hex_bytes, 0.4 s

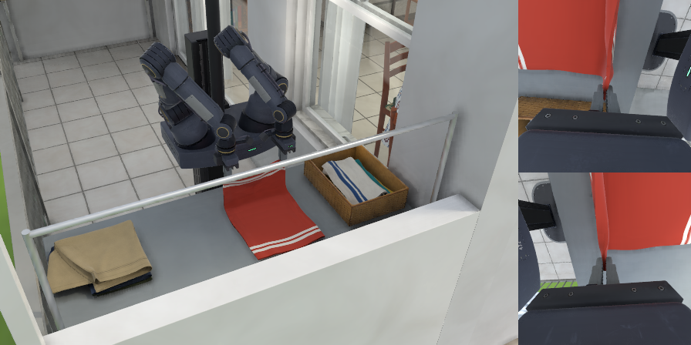R -120 1198 1553, 0 100 2, 44 2 -90, 6. L 85 1197 1651, -1 100 2, -44 -2 90, 5. Base. Camera 2143, 0 60 80, 100 0 0

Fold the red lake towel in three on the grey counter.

7F38F48CCA367F97FFEF97F96F78CB5D67F1806F6A800800800
